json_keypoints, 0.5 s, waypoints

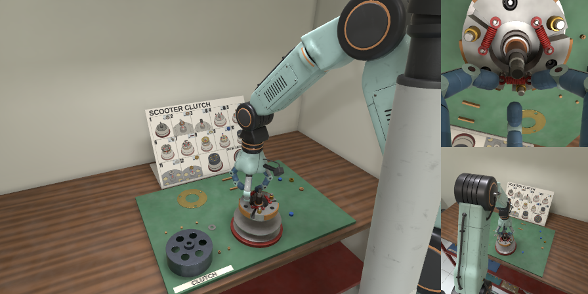R 412 96 126, -1 0 -100, 12 99 0, 37, tips 0 -27 133, 24 14 133, -22 13 132. Base. Camera -172 471 654, 79 -38 -48, -42 -91 1
{"arm": {"points": [412.2, 96.0, 245.8, 408.2, 68.0, 125.7, 414.9, 124.7, 125.8], "thumb": [0.0, -26.6, 132.8], "index": [23.8, 14.2, 133.1], "middle": [-21.8, 12.9, 132.1]}, "base": [0.0, 0.0, 0.000]}

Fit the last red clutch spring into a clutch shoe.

{"arm": {"points": [413.7, 97.3, 235.3, 410.0, 71.8, 115.3, 416.3, 123.5, 115.4], "thumb": [0.0, -24.5, 132.4], "index": [21.7, 12.2, 131.5], "middle": [-19.9, 11.8, 131.1]}, "base": [-0.1, 0.0, 0.000]}
